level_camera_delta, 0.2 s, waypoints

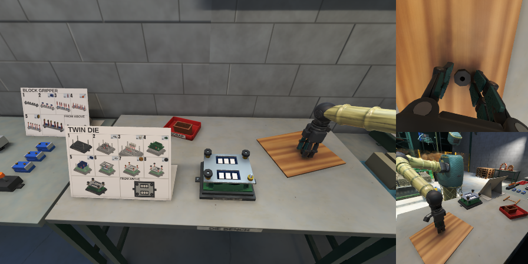R 556 623 639, 0 100 0, -3 0 -100, 48. Base. Camera 659, 0 62 79, 100 0 0

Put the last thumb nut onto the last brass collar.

R500504500500501500500 B501500500
